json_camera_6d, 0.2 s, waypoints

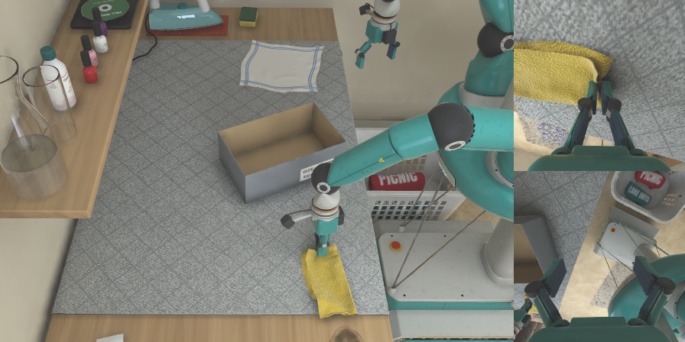R 342 -316 1549, 0 68 73, 90 -31 29, 96. L 163 197 1357, 2 78 63, -19 -62 76, 5. Camera 1151, 1 -68 -74
{"right": {"position": [0.342, -0.316, 1.549], "rotation": [-0.431, -0.664, 0.611, 0.903, -0.314, 0.295], "gripper": 0.096}, "left": {"position": [0.163, 0.197, 1.357], "rotation": [-0.981, 0.138, -0.139, -0.195, -0.616, 0.763], "gripper": 0.005}}

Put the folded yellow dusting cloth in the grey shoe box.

{"right": {"position": [0.342, -0.317, 1.549], "rotation": [-0.426, -0.665, 0.613, 0.905, -0.301, 0.302], "gripper": 0.096}, "left": {"position": [0.158, 0.176, 1.372], "rotation": [-0.981, 0.137, -0.140, -0.195, -0.603, 0.773], "gripper": 0.000}}
